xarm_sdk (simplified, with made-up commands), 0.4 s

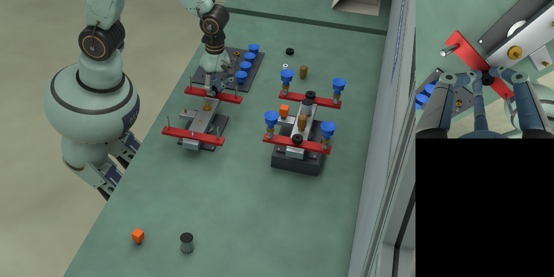R 352 -11 94, 1 0 -100, -95 -32 -1, 16, tips 0 -14 143, 18 7 146, -9 -11 137. Base. Camera 780 -1466 1230, -22 71 -66, 96 29 -1
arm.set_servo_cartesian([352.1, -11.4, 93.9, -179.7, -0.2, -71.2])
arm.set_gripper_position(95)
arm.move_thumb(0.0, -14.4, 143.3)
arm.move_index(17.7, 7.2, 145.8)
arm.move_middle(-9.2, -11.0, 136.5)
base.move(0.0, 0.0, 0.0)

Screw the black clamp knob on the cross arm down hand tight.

arm.set_servo_cartesian([346.3, -11.3, 92.9, -179.9, -0.1, -79.4])
arm.set_gripper_position(0)
arm.move_thumb(0.0, -0.2, 135.3)
arm.move_index(-16.6, 1.6, 125.7)
arm.move_middle(9.9, -7.5, 127.6)
base.move(0.3, 0.1, 0.0)
